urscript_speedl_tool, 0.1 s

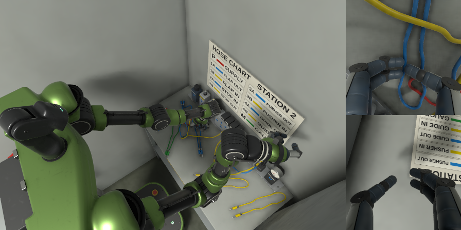R 316 709 306, 69 57 45, -65 21 73, 24, tips 0 -21 145, 12 20 147, -12 20 147. L 51 1275 674, -1 100 0, -100 -1 0, 0, tips 0 10 130, 12 -7 132, -12 -7 132. Base. Camera 1277, -8 85 52, 100 10 0

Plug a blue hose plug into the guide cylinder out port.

speedl(in_tool([0.000, 0.000, 0.000, 0.00, 0.00, 0.00]), a=5) # right
rq_move(207) # right
set_thumb([0.000, 0.000, 0.000]) # right
set_index([0.000, 0.000, 0.000]) # right
set_middle([0.000, 0.000, 0.000]) # right
speedl(in_tool([0.000, 0.000, 0.000, 0.00, 0.00, 0.00]), a=5) # left
rq_move(255) # left
set_thumb([0.000, 0.000, 0.000]) # left
set_index([0.000, -0.011, 0.005]) # left
set_middle([0.000, 0.000, 0.000]) # left
set_base([0.000, 0.000, 0.00])
